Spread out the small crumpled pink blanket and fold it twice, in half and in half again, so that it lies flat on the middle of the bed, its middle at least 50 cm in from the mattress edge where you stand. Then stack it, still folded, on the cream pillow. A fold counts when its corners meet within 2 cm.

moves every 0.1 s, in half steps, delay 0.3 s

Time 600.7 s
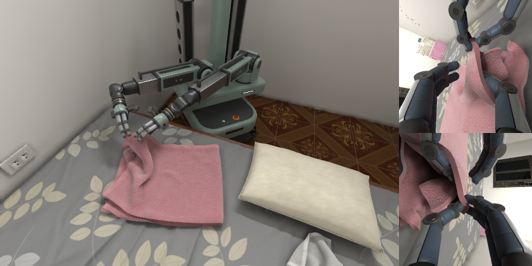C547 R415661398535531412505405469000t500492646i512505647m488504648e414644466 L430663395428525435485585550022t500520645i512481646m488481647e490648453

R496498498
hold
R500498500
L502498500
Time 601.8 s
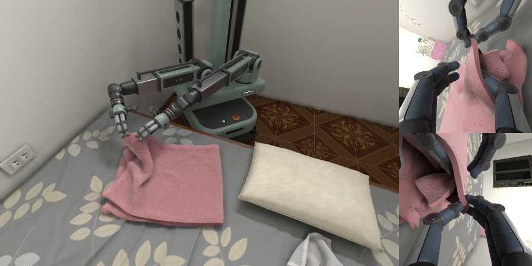C547 R414661397535531412505405469000t500492646i512505647m488504648e413644466 L431663395428525435485585550019t500518645i512482646m488483647e491648454

L500504502
L500504502t500500502i500501502m500501502
Lt500497501i500504501m500504501
L500500502t500495500i500505500m500505500
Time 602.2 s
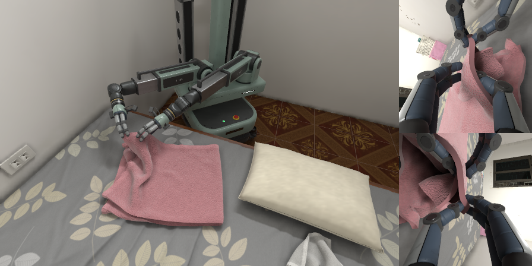C547 R414661397535531412505405469000t500492646i512505647m488504648e413644466 L431664395428525435485585550007t500512644i512487645m488488646e491649454

Lt500495500i500506500m500506500
Lt500494499i500506499m500507499
Lt500493499i500507499m500507499
L502498500t500498499i500508499m500508499
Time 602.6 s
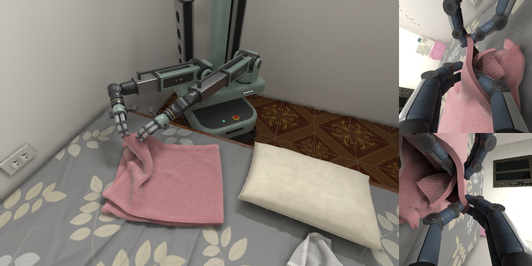C547 R414661397535531412505405469000t500492646i512505647m488504648e413644466 L431664396428525435485585550004t500511646i512489647m488490647e491649455

Lm500504499
Li500509498
Lt500483493i500511494m500512494
Lt500473487i500518490m500520490
Lt500466480i500523486m500525486
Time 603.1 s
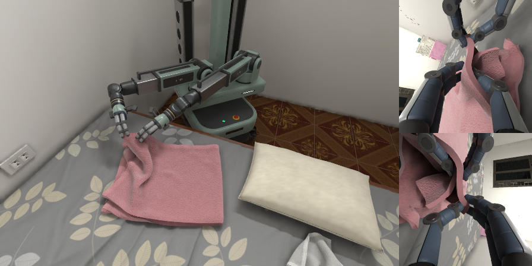C547 R414661397535531412505405469000t500492646i512505647m488504648e413644466 L431664396428525435485585550003t500512647i512492648m488493649e491650455

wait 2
Lt500469481
hold
Rt500509496i500494497m500493497
R500498498502500500500t500505498i500498499m500498498
R498498498502500498500t500494499i500508499m500509499
R498498496t500499499i500503499m500504499
R498498498502502496500t500489499i500512499m500513499
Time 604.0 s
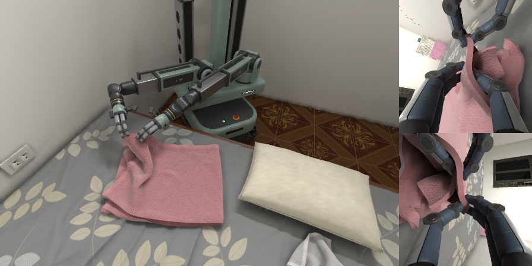C547 R414661397535531412505405469000t500492646i512505647m488504648e413644466 L431664396428525435485585550000t500510647i512493648m488494648e491650455

R498498498t500496500i500505500m500505500
R496498502502502492500t500491500i500510500m500510500
R492500508503504488500t500496500i500504500m500504500
R489502513505506486500t500493500i500508500m500508500
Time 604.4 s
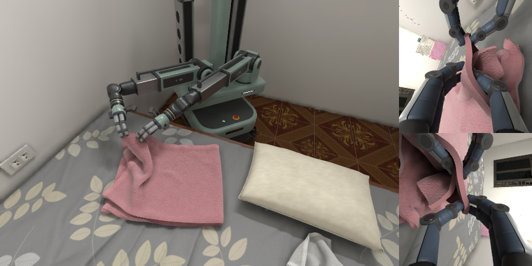C547 R413661397536531412503405468009t500486645i512512646m488512646e412644465 L431664396428525435485585550000t500510647i512493648m488494648e491650455

R489502515507506484500t500497500i500504500m500504500
R487502515507506484500t500494500i500507500m500507500
R487504515507506484500t500496500i500504500m500504500
R493506514509506482500t500494500i500506500m500506500
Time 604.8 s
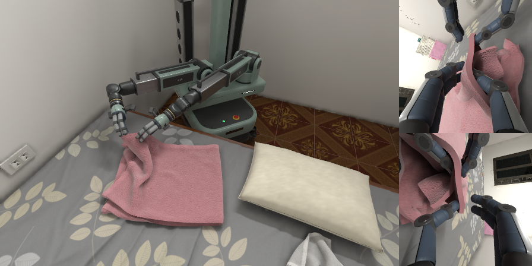C547 R412661398536531412497406466021t500480645i512518646m488518646e411644466 L431664396428525435485585550000t500510647i512493648m488494648e491650455

R499508514513508477500
R503510514515510475500t500494500i500506500m500506500
R505512512515510475500t500496500i500504500m500504500
R505514512515510475500t500494500i500506500m500506500
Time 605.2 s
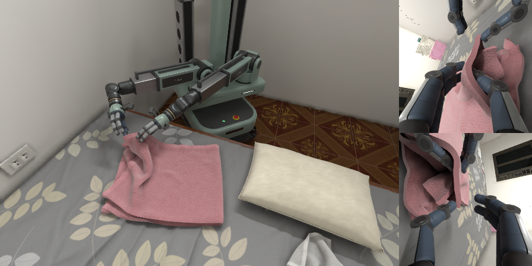C547 R410662401536531412484409461035t500474645i512525646m488525647e409645468 L431664396428525435485585550000t500510647i512493648m488494648e491650455

R503514512513510475500t500496500i500504500m500504500
R504512510513510477500t500495500i500505500m500505500
R508510504511508481500
R510510500511508483500t500495500i500505500m500505500
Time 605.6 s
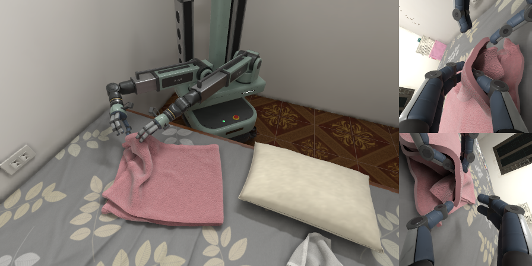C547 R410665403535534413468416455046t500468645i512531646m488531647e410646470 L431664396428525435485585550000t500510647i512493648m488494648e491650455

R512510495511506483500
R510510496511506485500t500495500i500505500m500505500
R510510498511506485500m500504500
R508506498508506490500
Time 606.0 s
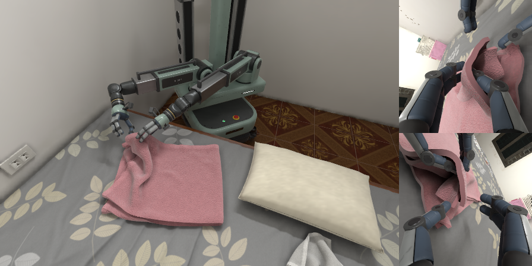C547 R412667404535535413457424452055t500463645i512536646m488535647e412647470 L431664396428525435485585550000t500510647i512493648m488494648e491650455

hold
hold
R502498500
hold
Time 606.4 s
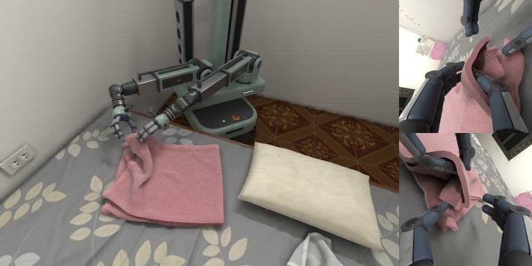C547 R413669403535538414449431449063t500459645i512539646m488539647e413647470 L431664396428525435485585550000t500510647i512493648m488494648e491650455

hold
R504498490
R507500480
R509500472
R509500470
R507500470
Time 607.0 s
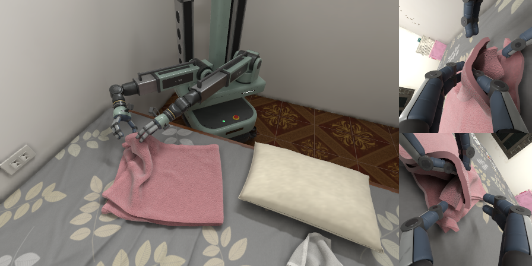C547 R413669402534538414449431449063t500459645i512539646m488540647e413648468 L431664396428525435485585550000t500510647i512493648m488494648e491650455

R509498470
R505496474498498502500
R503494478498498504500
R499492480498498506500
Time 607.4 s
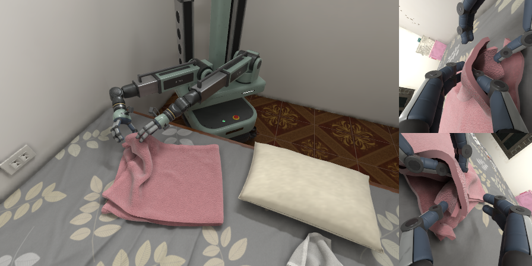C547 R414670397535538414449431449063t500459645i512539646m488540647e414648464 L431664396428525435485585550000t500510647i512493648m488494648e491650455

R499490480498498506500t500501500i500499500m500499500
R499490482496498506500
R499490482496496508500i500500501
R501488488495494512500t500504500i500497500m500497500
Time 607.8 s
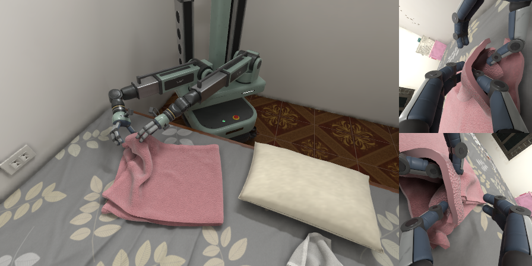C547 R415669394535538414450430449063t500459645i512539646m488540647e413648461 L431664396428525435485585550000t500510647i512493648m488494648e491650455

R502484494491494514500t500504500i500496500m500496500
R502482500489492517500t500503500i500497500m500498500
R502480502489492519500t500504500i500496500m500496500
R500480502489492519500i500498500m500498500
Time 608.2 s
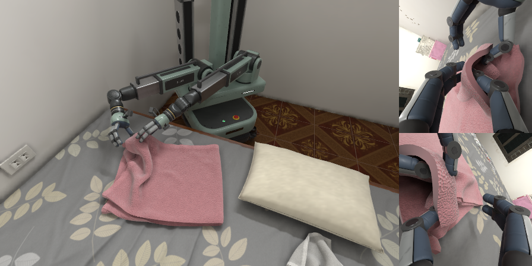C547 R414668390535537414456426450060t500461645i512538647m488538647e413646458 L431664396428525435485585550000t500510647i512493648m488494648e491650455

R500482502489492519500i500497500m500497500
Rt500504500i500497500m500497500
Rt500501500i500499500m500499500
R502496500498500502500m500499500
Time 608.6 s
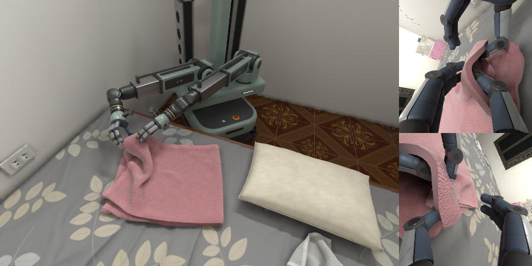C547 R415665390535535413467418453053t500465645i512534647m488535647e413645459 L431664396428525435485585550000t500510647i512493648m488494648e491650455

Rt500499500
hold
hold
hold
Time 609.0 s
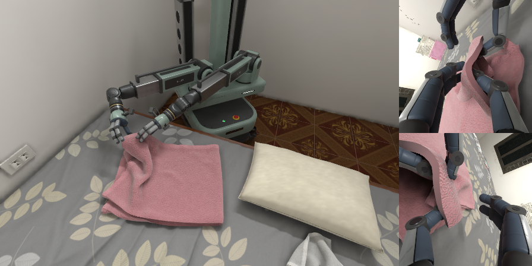C547 R414664391535534413471416455050t500467645i512533647m488533647e413645459 L431664396428525435485585550000t500510647i512493648m488494648e491650455

Rt500501500i500499500m500499500
R502496504496498504500t500503500i500498500m500498500
R502494510492496510500t500506499i500495499m500495499
R503492514489494513500t500502500i500498500m500498500
R501490514489494513500t500505499i500496499m500495499
R501490514489494513500t500501500i500499500m500499500
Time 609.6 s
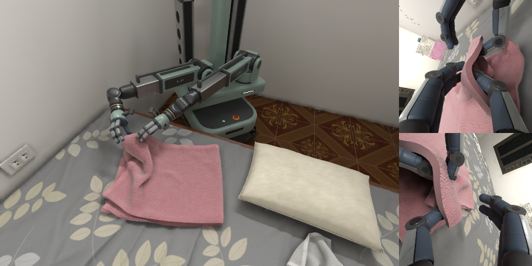C547 R415664391535533413473414456046t500468645i512531646m488532647e413645460 L431664396428525435485585550000t500510647i512493648m488494648e491650455

R503492514489494515500t500505500i500497500m500497500
R503492514489494515500t500501500i500499500m500499500
R503492512489496513500t500504499i500497500m500496500
R500494508492498508500t500498500i500500501m500500501
